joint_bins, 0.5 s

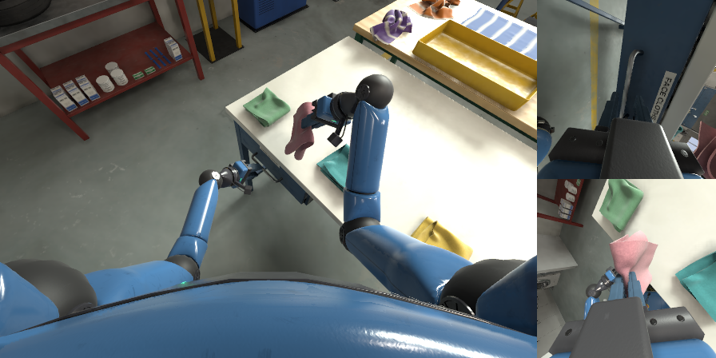R joints 1 22 113 32 -110 17, 574 -115 992, 32 49 -81, 8 -87 -49, 10. L joints -4 7 71 52 -48 17, 579 48 713, 52 -63 -58, 35 -46 81, 28. Torso joints 636. Base. Head 0 62. Camera 95 0 1543, 47 0 -88, 0 -100 0

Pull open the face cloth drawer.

128 128 128 128 128 128 18 125 132 118 134 134 127 77 128 128 128 128 128 128
